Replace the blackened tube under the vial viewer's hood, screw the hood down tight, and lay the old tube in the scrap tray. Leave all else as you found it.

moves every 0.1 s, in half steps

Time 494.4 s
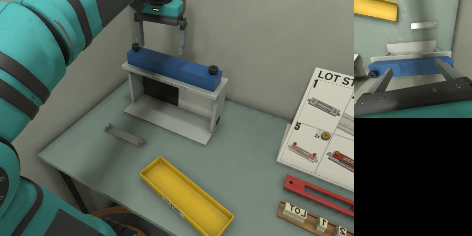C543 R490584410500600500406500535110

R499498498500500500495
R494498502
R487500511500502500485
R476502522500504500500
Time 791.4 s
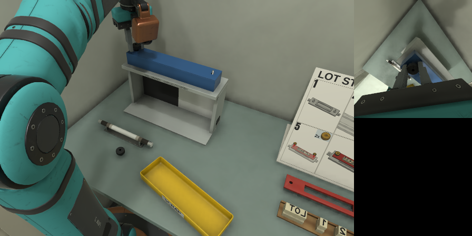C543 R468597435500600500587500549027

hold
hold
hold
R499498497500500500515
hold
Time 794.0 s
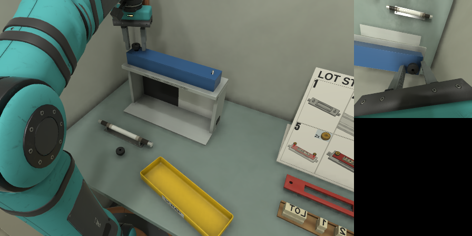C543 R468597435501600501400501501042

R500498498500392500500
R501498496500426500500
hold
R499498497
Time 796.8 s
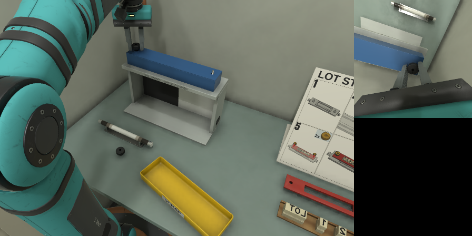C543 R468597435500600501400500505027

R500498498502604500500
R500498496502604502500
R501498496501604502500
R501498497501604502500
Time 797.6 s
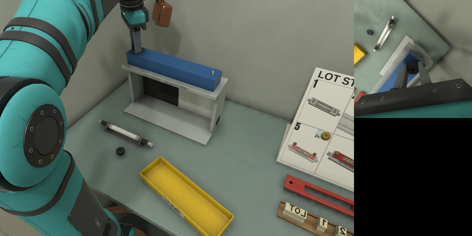C543 R468597435501600501468500595027

R499498497500604500500
R499498498500604500500
R500498498500604500500
R500498498500604500500
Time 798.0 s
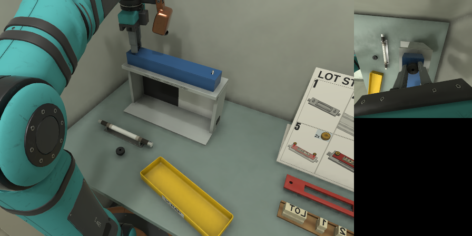C543 R468597435501600500527500596027

R500498498500604502500
R499498498501604502500
R499498498501604502500
R499496498500594500500
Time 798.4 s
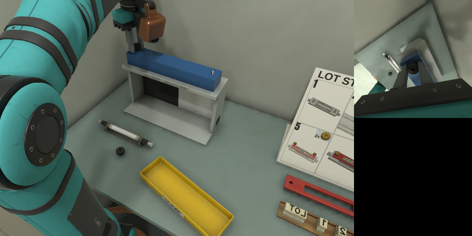C543 R468597435501600500577500564027

R500496497500564500500
hold
hold
hold
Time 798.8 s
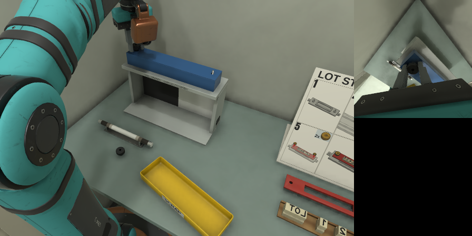C543 R468597435500600499588500547027

hold
R499498497500500500515
hold
hold
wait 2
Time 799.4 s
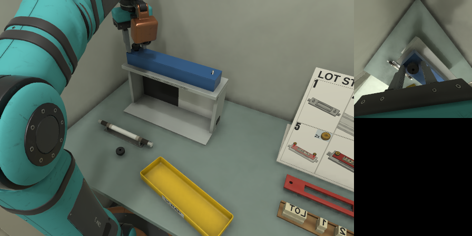C543 R468597435500600499588500547042

R501498498500488500500
R501498498500454500500
R501498498500418500500
R498498499500394500500
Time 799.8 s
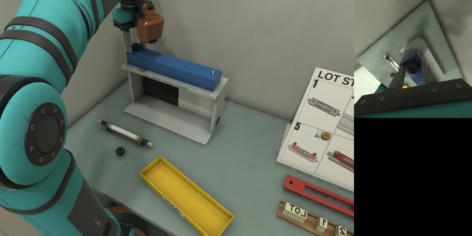C543 R468597435501600499571500570042

R498498499500384500500
R499498498502382499500
R499498498502380499500
R499498498502380499500
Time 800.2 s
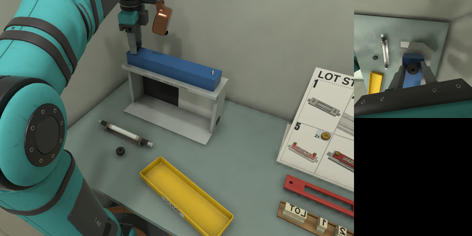C543 R468597435501600500511500599042

R500498498500380500500
R500498498500380500500
R500498498500380500500
R501498498500380500500
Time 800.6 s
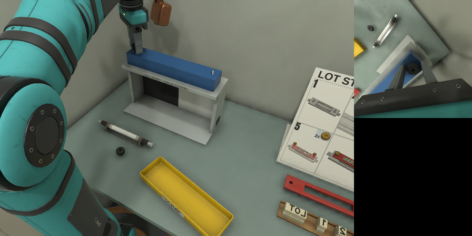C543 R468597435501600500445500584042

R501498498500380500500
R500498497501380498500
R499498499501380499500
R499496498500380500500
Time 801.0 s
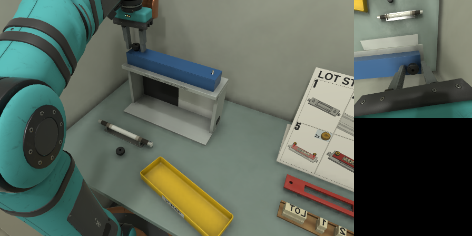C543 R468597435501600501404501529042

R499498498500382500500
R500498498500382500500
R500498498500388500500
R500498498500418500500
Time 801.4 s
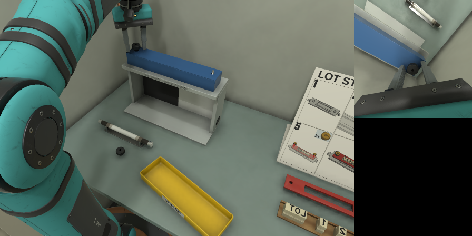C543 R468597435500600501407501464042

hold
R501498498
hold
hold
hold
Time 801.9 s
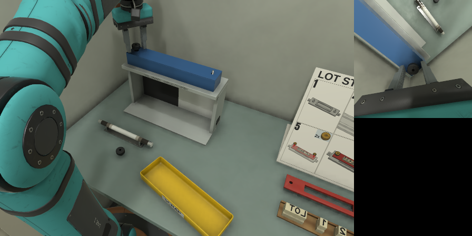C543 R468597435500600501412501453042

R499498497500500500496
hold
R499498497500500500496
hold
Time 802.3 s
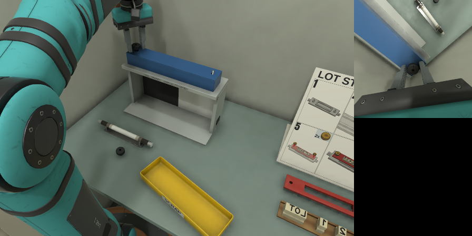C543 R468597435500600501412501453034

R500498500500500500496
hold
R501498498502500501496
hold
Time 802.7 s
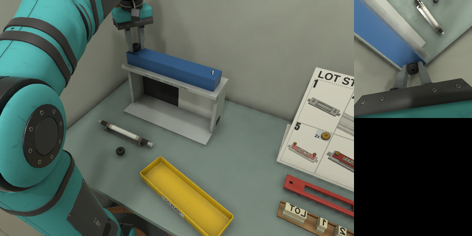C543 R468597435500600501412500453027

R501498498500500500496
hold
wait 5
R499498497500518500500
R501498498500548500500
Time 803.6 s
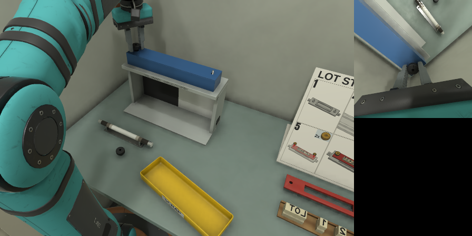C543 R468597435500600501411501455027

R499498497500578500500
R499498497500596500500
R501498496500602500500
R501498496502604502500
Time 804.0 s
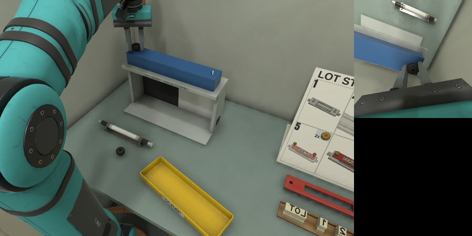C543 R468597435501600501400501502027

R500498496502604502500
R500496498500604502500
R499496498500604500500
R499496498500604500500
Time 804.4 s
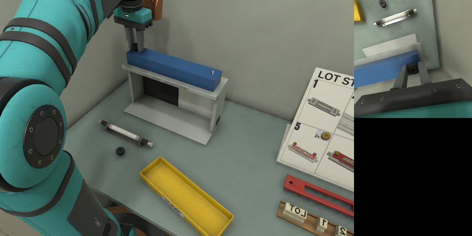C543 R468597435501600501418500558027

R499496498500604500500
R500496497500604500500
R500496497500604500500
R499496497500604500500
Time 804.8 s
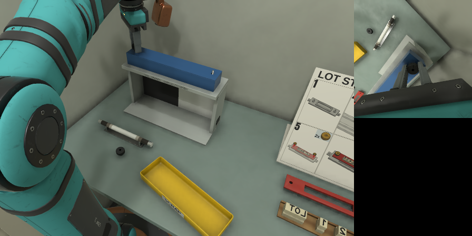C543 R468597435501600500466500594027

R499496497500602500500
R498496498500602500500
R500496498500604500500
R500496498500604500500
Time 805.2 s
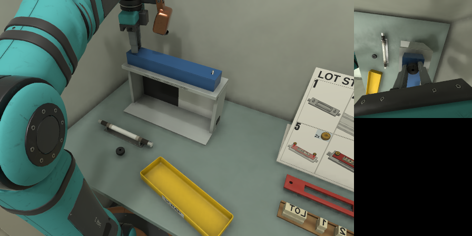C543 R468597435501600500524500597027

R500496498502604500500
R499496498503604501500
R499496498501604502500
R499496498501586502500
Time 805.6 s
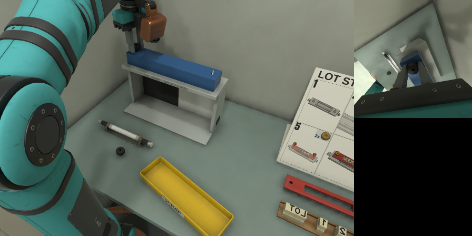C543 R468597435501600500574500567027

R500496497500556500500
hold
hold
hold
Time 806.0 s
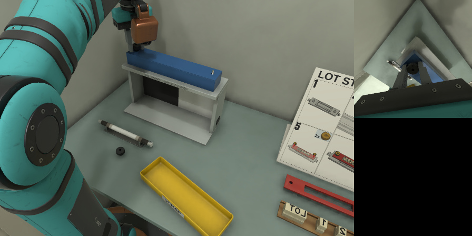C543 R468597435501600500588500548028

hold
R499498497500500500515
hold
hold
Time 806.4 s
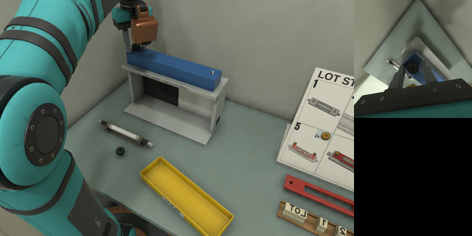C543 R468597435501600500588500548042

hold
hold
R501498498500480500500
R501498498500442500500
R500498500500408500500
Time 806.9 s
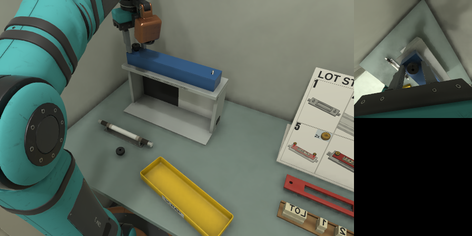C543 R468597435501600499578500562042

R498498499500388500500
R499498499500402500500
R500498497502436499500
hold
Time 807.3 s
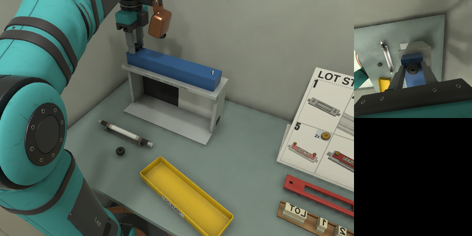C543 R468597435501600500538500592042

hold
R499498498
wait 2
R499498498500500500460
R499498498500500500460
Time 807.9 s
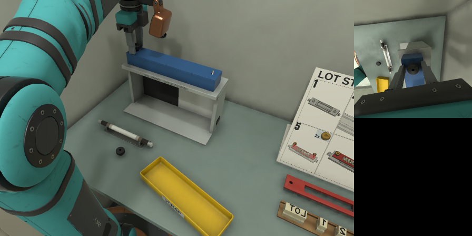C543 R468597435501600500536499593036

R499498498500500500464
hold
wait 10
R499498498500506500500
R499498498500514500500
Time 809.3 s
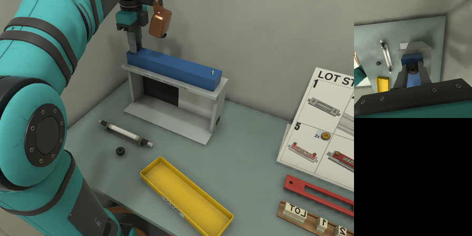C543 R468597435501600500537499593026

R499498498500522500500
R499498498500528500500
R499498498500528500500
R499496498500524500500
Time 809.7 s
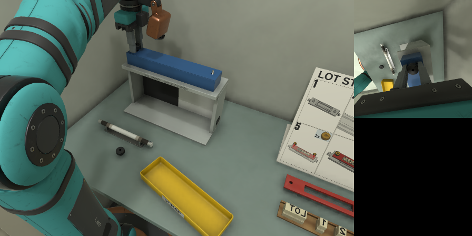C543 R468597435501600500549500587026

R499496498501520502500
R499496498501516502500
R501496497500514500500
R501496497500512500500
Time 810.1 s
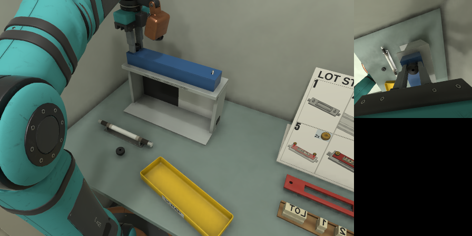C543 R468597435501600500555500584026

R501496497500512500500
R501496497500512500500
R501498497500512500500
R500498497500498500500
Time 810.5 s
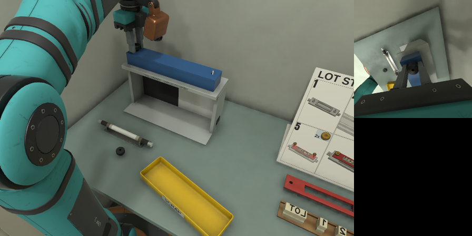C543 R468597435501600500559500581026

hold
hold
hold
R500498497500498500500
R500498497500500500516
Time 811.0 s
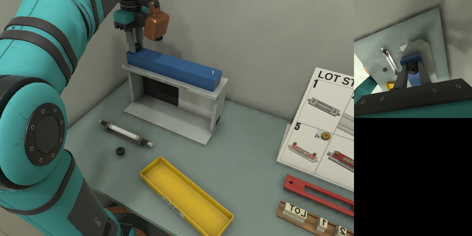C543 R468597435501600500557500582026

hold
hold
hold
hold
R499498498500486500500
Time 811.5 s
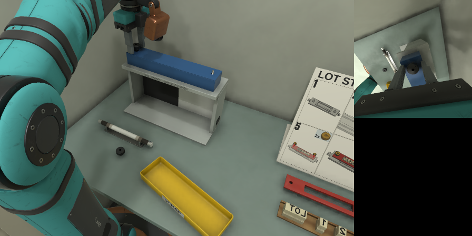C543 R468597435501600500557500582042

R499498498500460500500
R499498498500450500500
R499498498500462500500
hold
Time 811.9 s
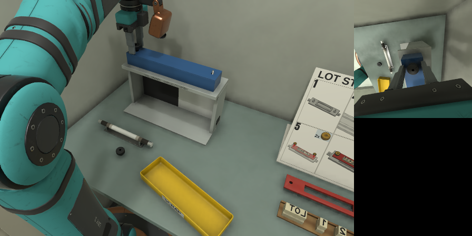C543 R468597435501600499537500593042

hold
hold
hold
R501498497502500499460
R501498497500500500460
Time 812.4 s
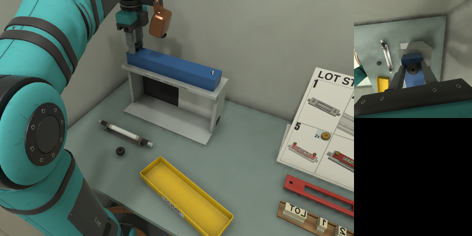C543 R468597435501600500536500593034

R499498498500500500466
hold
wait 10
R499498498502504499500
R499498498502512499500
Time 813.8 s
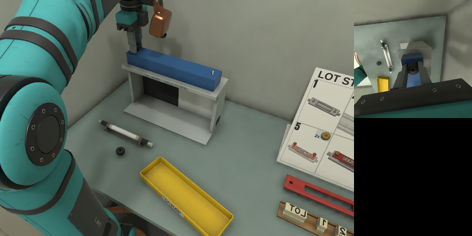C543 R468597435501600500537500593027

R499498498502522499500
R501498497500528500500
R501498497500528500500
R501498497500524500500
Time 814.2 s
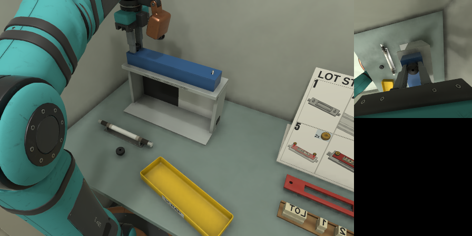C543 R468597435501600500549500587027

R499496498500518500500
R499496498500514500500
R499496498500512500500
R501498497500498500500
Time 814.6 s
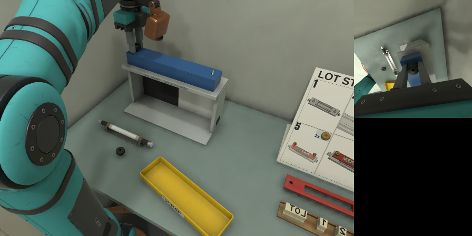C543 R468597435501600499555500584026

hold
hold
hold
hold
R501498497500496500516
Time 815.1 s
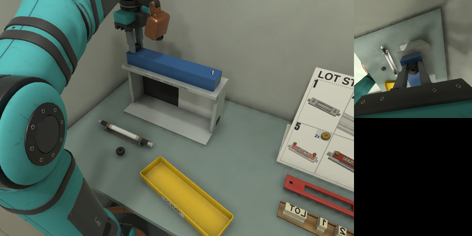C543 R468597435501600499554500584026

hold
hold
hold
hold
hold
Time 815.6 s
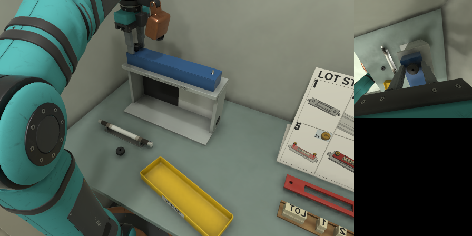C543 R468597435501600499552500585042

R499488498
R499478498
R499464498
R501452497
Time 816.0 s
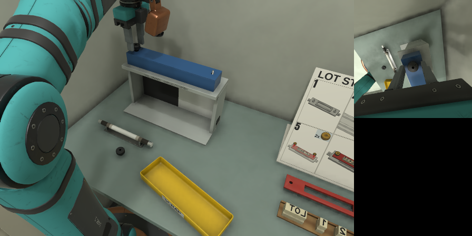C543 R468594435501600499552500585042

R499446494500496500500
R497446488500492500500
R492464472500480500500
R491480457500470500500
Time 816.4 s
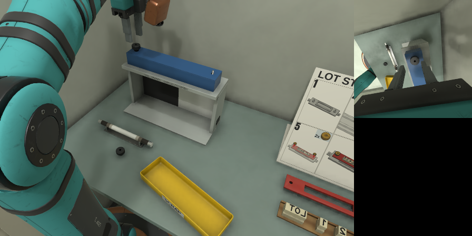C543 R468586433501600499547500588042

R488496445500460500500
R487502442500458500500
R486504441500456500500
R487506439500456500500
